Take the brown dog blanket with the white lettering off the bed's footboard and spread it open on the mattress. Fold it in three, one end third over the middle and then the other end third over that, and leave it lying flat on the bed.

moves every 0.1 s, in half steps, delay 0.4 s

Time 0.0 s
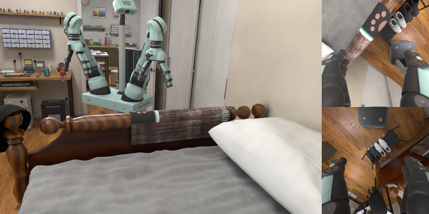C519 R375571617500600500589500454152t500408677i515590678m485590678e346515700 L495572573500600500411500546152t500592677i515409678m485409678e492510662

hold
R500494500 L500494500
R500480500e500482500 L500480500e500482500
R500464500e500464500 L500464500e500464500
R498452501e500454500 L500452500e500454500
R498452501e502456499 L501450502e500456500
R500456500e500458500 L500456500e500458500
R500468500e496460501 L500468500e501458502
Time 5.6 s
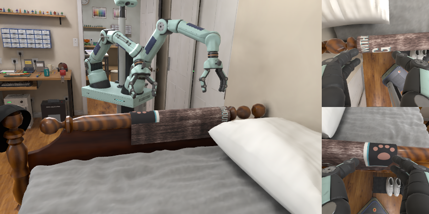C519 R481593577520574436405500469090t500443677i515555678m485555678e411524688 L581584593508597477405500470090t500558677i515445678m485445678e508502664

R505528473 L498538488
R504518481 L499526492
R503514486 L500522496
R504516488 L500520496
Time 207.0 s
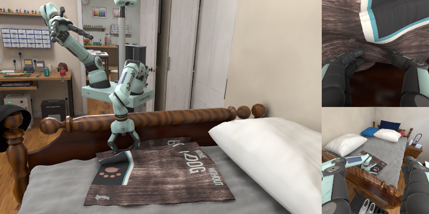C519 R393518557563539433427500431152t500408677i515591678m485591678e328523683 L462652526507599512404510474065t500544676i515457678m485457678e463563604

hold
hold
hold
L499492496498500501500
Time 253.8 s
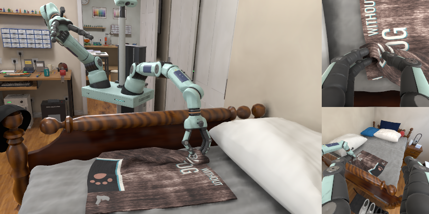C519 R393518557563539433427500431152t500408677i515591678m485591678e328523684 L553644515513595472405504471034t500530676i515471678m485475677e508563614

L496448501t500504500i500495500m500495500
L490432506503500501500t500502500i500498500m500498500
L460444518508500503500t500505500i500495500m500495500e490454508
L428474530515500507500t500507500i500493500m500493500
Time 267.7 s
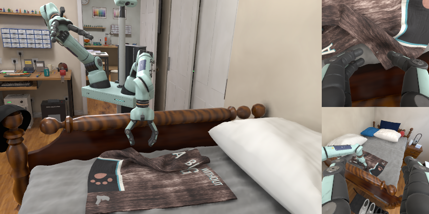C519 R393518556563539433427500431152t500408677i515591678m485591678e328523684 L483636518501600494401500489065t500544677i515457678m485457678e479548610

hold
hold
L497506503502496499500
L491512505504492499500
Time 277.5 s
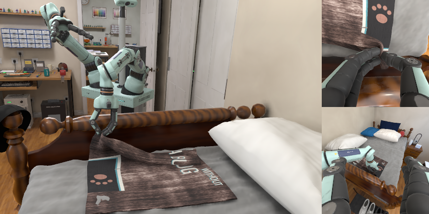C519 R393518557563539433427500431152t500408677i515591678m485591678e328523684 L441623509497598481409490459000t500526675i515504675m485505675e458546610

L499558458482468515500t500481492i500513492m500513493
L500558460484468515500t500481492
L499554464486472514500
L499546468487478511500
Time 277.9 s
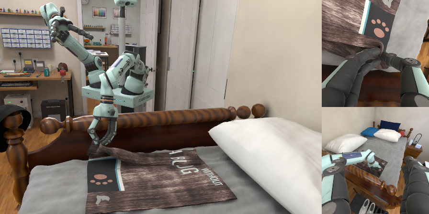C519 R393518557563539433427500431152t500408677i515591678m485591678e328523684 L441630497495594466421475443000t500525675i515504675m485505674e458552607

L498530479490484508500
L498518488493490505500
L500506494t500483494i500511494m500511494
L499502498498498501500t500489496i500507496m500507496
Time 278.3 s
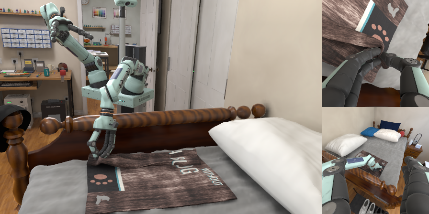C519 R393518557563539433427500431152t500408677i515591678m485591678e328523684 L441643488494589456439461431000t500525674i515505674m485505674e457560605

Lt500495499i500503499m500503499
Lt500496499i500502499m500502499
hold
L500500500
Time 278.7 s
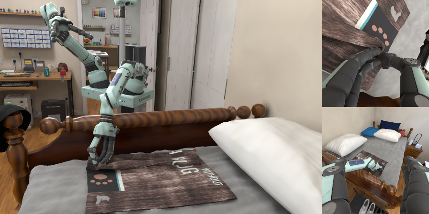C519 R393518557563539433427500431152t500408677i515591678m485591678e328523684 L440647485494587451446456428000t500525674i515505674m485505674e457564604

Lm500502499
Lt500497499i500496501m500496501
Lt500501500i500481503m500481503
Lt500505501i500469503m500471503
Lt500506502i500474502m500476502
Li500481501m500480501
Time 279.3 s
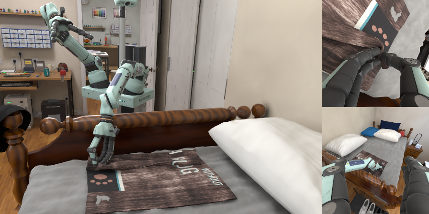C519 R393518557563539433427500431152t500408677i515591678m485591678e328523684 L440647485494587450447455428000t500525675i515504675m485505675e457563604

hold
hold
Lm500498500
L504498494497502499500t500502500i500498500m500498500
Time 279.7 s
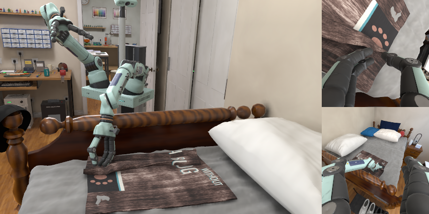C519 R393518557563539433427500431152t500408677i515591678m485591678e328523684 L440647485494587450447455428026t500529676i515480678m485481678e457563604

L511496485495502498500t500501500i500499500m500499500
L522494472488504496500t500504500i500496500m500496500
L531492463481506494500t500501500i500499500m500499500
L539484462481510490500t500504500i500496500m500496500
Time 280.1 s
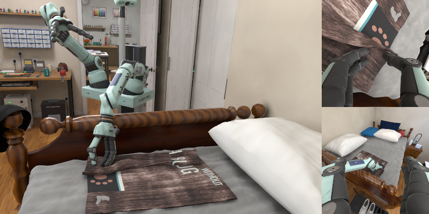C519 R393518557563539433427500431152t500408677i515591678m485591678e328523684 L440647485494587450447455428037t500531677i515471678m485471678e457563604

L543470467484514487500t500501500i500499500m500499500
L543450484492520484500t500504500i500496500m500496500
L546432504500524478500t500501500i500499500m500499500
L551428521508526476500t500504500i500496500m500496500
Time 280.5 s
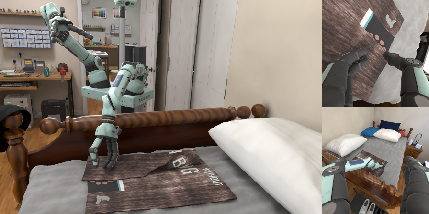C519 R393518557563539433427500431152t500408677i515591678m485591678e328523684 L445646479495582444444451434042t500533677i515469678m485469678e458565604

L553436533513528478500t500506500i500494500m500493500e539452513
L562452545518526480500t500508500i500491500m500491500e546456514
L570466555523524483500
L573474562526524484500i500496500
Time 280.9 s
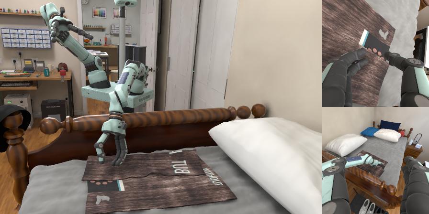C519 R393518556563539433427500431152t500408677i515591678m485591678e328523683 L454636476497579439429455445048t500536677i515466678m485466678e464562604

L574478564526524484500m500499500
L568480560524522484500
L559484553523520487500
L543488539518514491500
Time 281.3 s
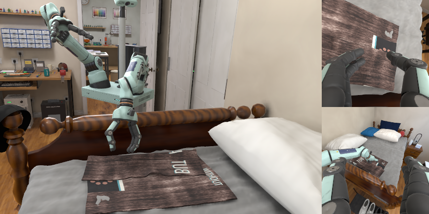C519 R394518557563539433427500431152t500408677i515591678m485591678e328523684 L467625485498586449414473457062t500543677i515458678m485458678e472552608

L529494525512508493500
L513498512
L504500505
L501500502502500499500
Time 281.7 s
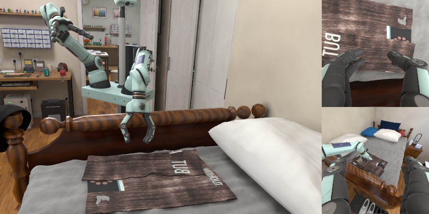C519 R393518557563539433427500431152t500408677i515591678m485591678e328523684 L481621497501593464406489469064t500544677i515457678m485457678e479546610

hold
L498500501
hold
L505506502
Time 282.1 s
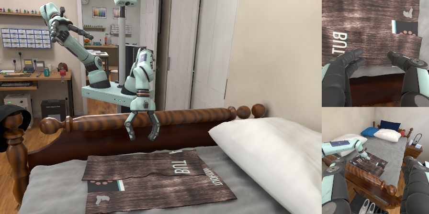C519 R393518557563539433427500431152t500408677i515591678m485591678e328523684 L485620501503595469404493472064t500544677i515457678m485457678e480546611

L515514505502500499500
L532526511506502498500
L547540516507504497500
L561552520509504495500
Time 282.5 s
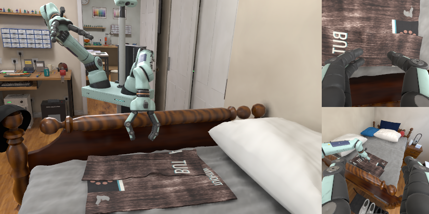C519 R393518557563539433427500431152t500408677i515591678m485591678e328523684 L485620501503595470404494472064t500544677i515457678m485457678e479546610

L569556523510502494500
L569558525513502495500
L566558522511504496500
L551552517509504496500
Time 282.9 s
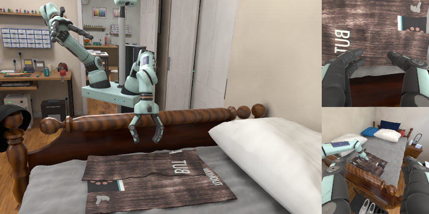C519 R393518557563539433427500431152t500408677i515591678m485591678e328523684 L491626503504596473404496473064t500544677i515457678m485457678e482549610

L535546512
L517542506503500497500
L508538503
L501538502
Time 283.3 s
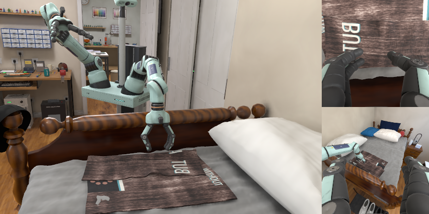C519 R393518557563539433427500431152t500408677i515591678m485591678e328523684 L506638508507598481403502475064t500544677i515457678m485457678e488557608

L501538502
L501528502
L499516503501500502500
L496512517505498502500
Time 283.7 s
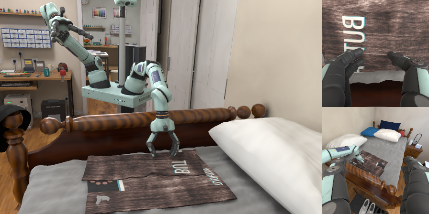C519 R393518557563539433427500431152t500408677i515591678m485591678e328523684 L511648510508598484403504476064t500544677i515457678m485457678e489563607

L491512533510496503500
L488510547513494506500
L486510554515492507500
L487512556515492507500
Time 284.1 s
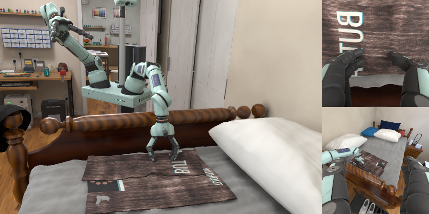C519 R393518557563539433427500431152t500408677i515591678m485591678e328523684 L511652510508598483403504476065t500544676i515457678m485457678e490565607

L487510556515494507500m500499500
L487510550515494505500t500501500
L491510538512496504500
L493502522510498503500
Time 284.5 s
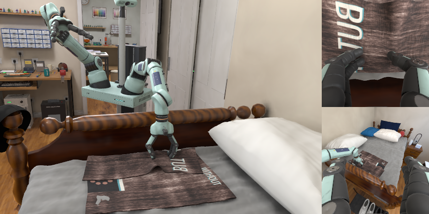C519 R393518557563539433427500431152t500408677i515591678m485591678e328523684 L509653518505599490404502472064t500544676i515457678m485457678e491559609

L497492510i500499500
L500470500t500500501
L507446491500500500500
L527436477492500497500e509488507
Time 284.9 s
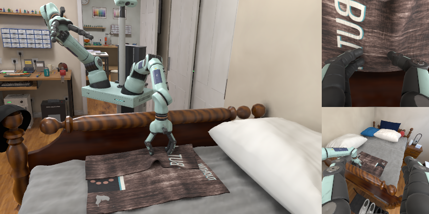C519 R393518557563539433427500431152t500408677i515591678m485591678e328523684 L507653527501600498405501468065t500545676i515458678m485457678e492554610

L551446466485500493500e521492509
L571462456477502491500t500500499
L580476450473502491500
L584484451472502489500
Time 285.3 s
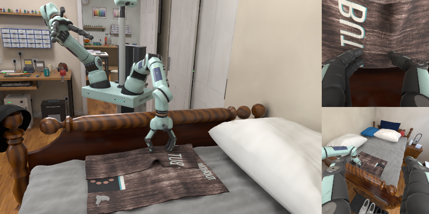C519 R393518557563539433427500431152t500408677i515591678m485591678e328523684 L508647527501600500405501468066t500545677i515457678m485457678e491553611

L586484450472502487500
L585486448470502488500
L585486448470502488500
L575488454472502489500
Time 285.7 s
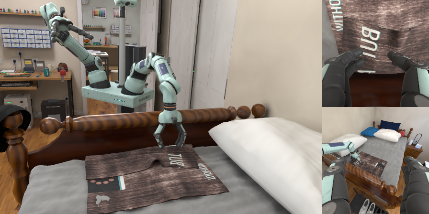C519 R393518557563539433427500431152t500408677i515591678m485591678e328523684 L521638518506599486405502469066t500545677i515457678m485457678e496552613

L564490461477502490500
L547494471483500494500
L530496482490500495500
L515496490494500496500
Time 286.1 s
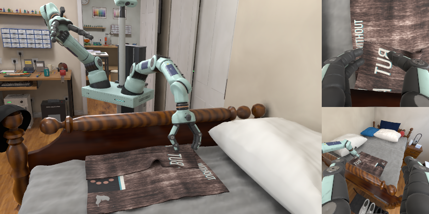C519 R393518557563539433427500431152t500408677i515591678m485591678e328523684 L539635507514593466405504470066t500545676i515457678m485457678e502556614

hold
hold
hold
L497504508503502501500
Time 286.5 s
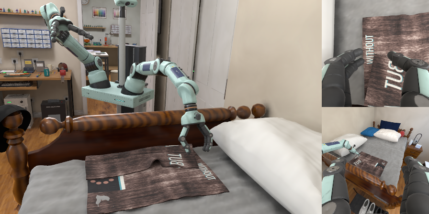C519 R393518557563539433427500431152t500408677i515591678m485591678e328523684 L550633501519588456405505470066t500545676i515457678m485457678e506560614

L492506518508502503500
L487512533515502505500
L481518546520504507500
L473524559527508509500
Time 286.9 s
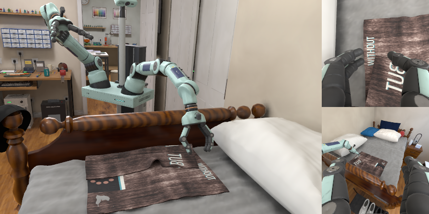C519 R393518557563539433427500431152t500408677i515591678m485591678e328523684 L551633500520587454405505470066t500545676i515457678m485457678e506560614

L473526568531508509500
L473530564531506509500
L476530554526506507500
L485534538519504506500
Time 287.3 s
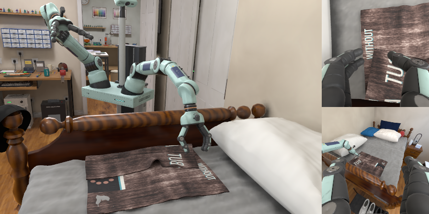C519 R393518557563539433427500431152t500408677i515591678m485591678e328523684 L548636506515591462404505472066t500545676i515457678m485457678e506558615

L491534523512502504500
L495540510
L499538503503500501500
L501536502503500501500
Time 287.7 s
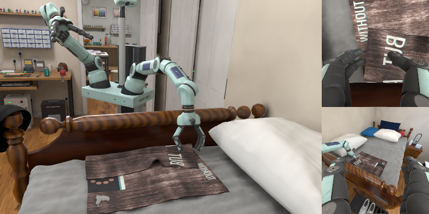C519 R393518557563539433427500431152t500408677i515591678m485591678e328523684 L543641518509597479403504477066t500545676i515457678m485457678e506558615

L501528502503500501500
L500518504503498501500
L500512511504496500500
L501512525508490503500t500499501m500500501
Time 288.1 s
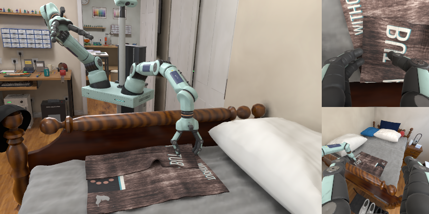C519 R393518557563539433427500431152t500408677i515591678m485591678e328523684 L541650523506599487402503479066t500545676i515457678m485457678e506563613

L502512540511486506500
L504512550515482507500
L504514550515482507500
L504514539513486506500
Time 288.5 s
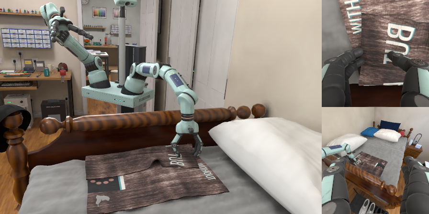C519 R393518557563539433427500431152t500408677i515591678m485591678e328523684 L541653523506599488402503478066t500545676i515457678m485457678e506566613

L503512531510490503500t500498500
R500500500 L503504518
L503490507504498500500t500497500m500497501
L506466498
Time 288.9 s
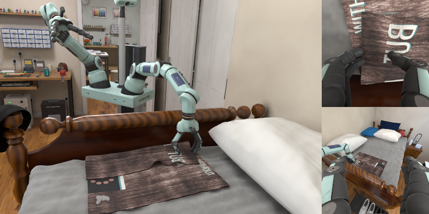C519 R393518557563539433427500431152t500408677i515591678m485591678e328523684 L542653531502600496406501467065t500546677i515457678m485459678e507563614

L508444486497500499500m500497500
L510440464487502494500t500500499m500500499
L514452446479504489500
R500500500 L517474433472504487500t500501500
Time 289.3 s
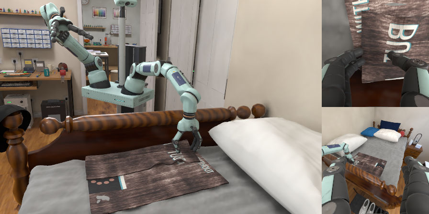C519 R393518557563539433427500431152t500408677i515591678m485591678e328523684 L542652535501600500407501463065t500545677i515457678m485458678e508563614

L520488430469504486500
L523496431466504485500e510482509
L522496429466506485500
L522496429466506485500
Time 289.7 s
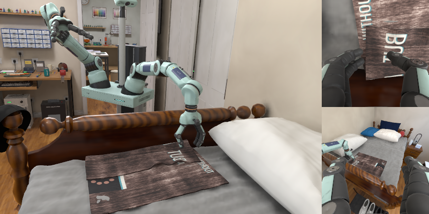C519 R393518557563539433427500431152t500408677i515591678m485591678e328523684 L545641528505600492407502464064t500543676i515457678m485457678e507561614

L521496432466504485500
L520498439469504486500
R498500501 L517498449474504488500
L512498463482502492500
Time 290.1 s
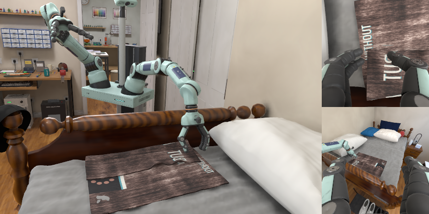C519 R394518557563539433427500431152t500408677i515591678m485591678e328523684 L549639512514594470406503467065t500544677i515457678m485457678e508560615

L507500478487502494500
L503500490
hold
hold
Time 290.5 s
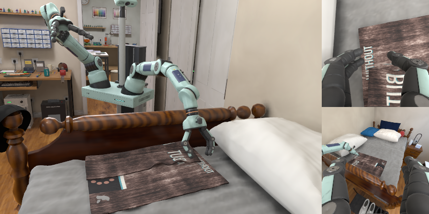C519 R393518557563539433427500431152t500408677i515591678m485591678e328523684 L553638499521585451405506469065t500544677i515457678m485457678e508562614

L500500500
L502500499
L505504496497500499500
L508512493494500496500
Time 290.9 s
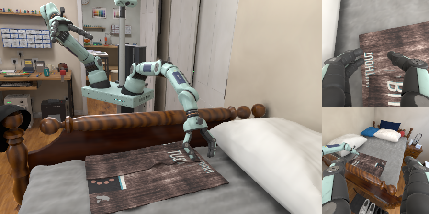C519 R393518557563539433427500431152t500408677i515591678m485591678e328523684 L554638496523581446405507469065t500544677i515457678m485457678e508562614

L517526487491500493500
L524536480488498490500
L526542479488498490500
L523540481488500490500
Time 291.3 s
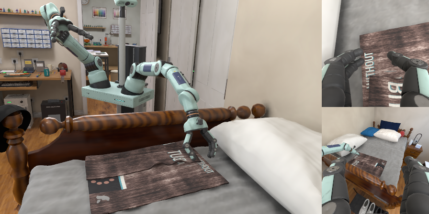C519 R393518557563539433427500431152t500408677i515591678m485591678e328523684 L555639495523580445405507469065t500544677i515457678m485457678e508563614

L515540488490500491500
L507536491493500494500
L502528493495500498500
R500500500 L501522497t500498500i500502500m500502500
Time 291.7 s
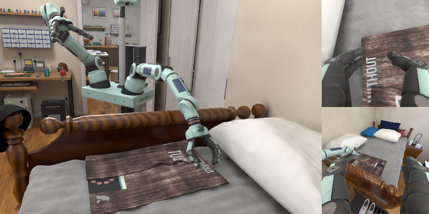C519 R393518556563539433427500431152t500408677i515591678m485591678e328523684 L560646491529574440406511468065t500544677i515457678m485457678e508569613

L498512501497500499500t500495500i500505500m500505500
L497512499t500495500
L496510500t500495500i500505500
L496510500t500495500i500505500m500505500
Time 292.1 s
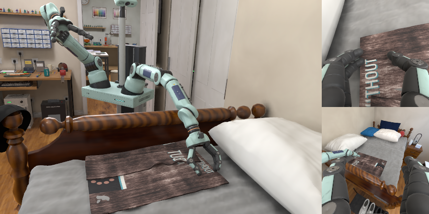C519 R393518557563539433427500431152t500408677i515591678m485591678e328523684 L561653489531570436406512468064t500544677i515457678m485457678e508576612

L496510500t500495500i500505500
L496510500t500495500i500505500
L494510500t500495500i500505500m500505500
L494508500t500494500i500505500
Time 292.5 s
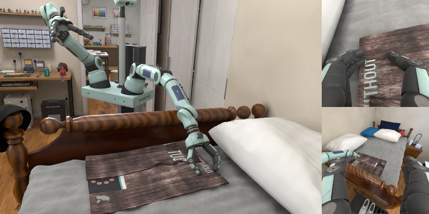C519 R393518557563539433427500431152t500408677i515591678m485591678e328523684 L561653489531569435406512468058t500540677i515462678m485459678e508576612

L494508500t500494500i500505500
L493508498t500494500i500505500m500501500
L493508498t500494500i500505500
L493508498t500494500i500505500
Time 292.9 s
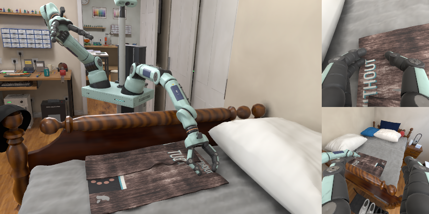C519 R393518557563539433427500431152t500408677i515591678m485591678e328523684 L560653489532569435406513468051t500537677i515468678m485459678e507575612

L494508500t500494500i500505500m500501500
L494508500t500493499i500505500
L494506500t500493499i500505500m500501499
L494506500t500493499i500505500m500501499
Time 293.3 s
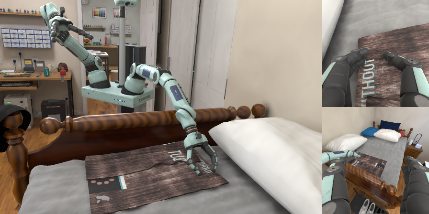C519 R393518557563539433427500431152t500408677i515591678m485591678e328523684 L559653488532569435406513468043t500531677i515474678m485458679e506575611

L493506498t500494500i500505500
L491504499t500495500i500505500m500501500
L491504499t500495500i500505500m500501500
Lt500495500i500505500m500501500
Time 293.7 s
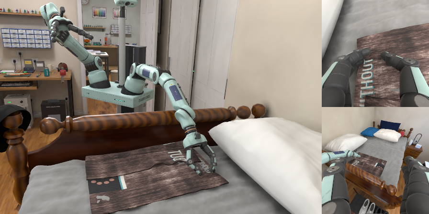C519 R393518557563539433427500431152t500408677i515591678m485591678e328523684 L558653488532569435406513468035t500525677i515479678m485455678e506575611

L494504500t500495500i500505500m500501500
Lt500495500i500505500m500501500
Lt500494500i500506500m500501500
Lt500494500i500506500m500501500
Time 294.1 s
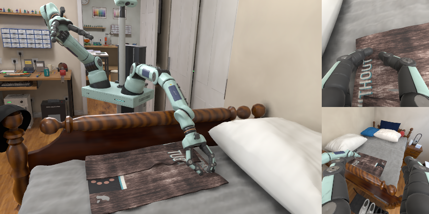C519 R393518557563539433427500431152t500408677i515591678m485591678e328523684 L557653488532569435406513468028t500519677i515485678m485452678e505575611

Lt500494500i500506500m500501500
L497496508501500504500t500494500i500506500m500501500
L493486515t500494500
L490470525504500505500t500494497i500505497m500505499
